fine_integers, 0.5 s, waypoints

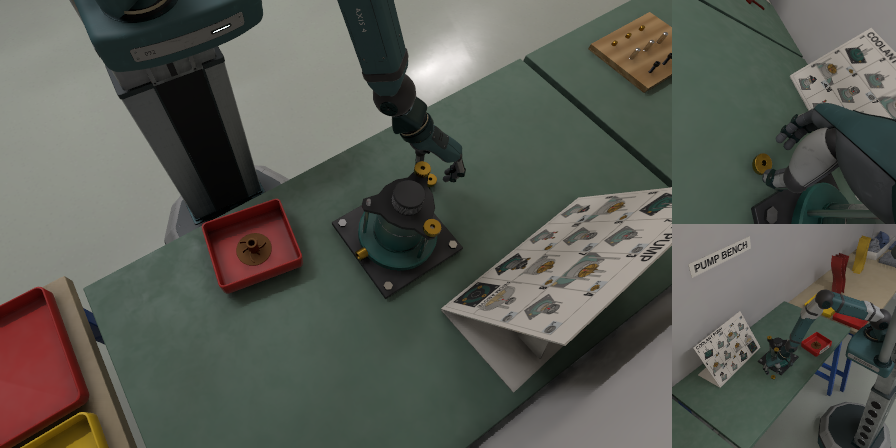R 484 409 53, 0 0 -100, 73 68 0, 41, tips 15 19 124, 24 75 125, 6 75 125. Base. Camera 841 -34 837, -39 22 -89, 48 88 0
48400,40913,5271,12579,28750,5,4143,1511,1858,12411,2419,7489,12486,639,7513,12488,0,0,0

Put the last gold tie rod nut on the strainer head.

48107,40883,1655,12587,28737,47,4132,1521,1845,12410,2417,7537,12483,637,7509,12492,-19,1,0
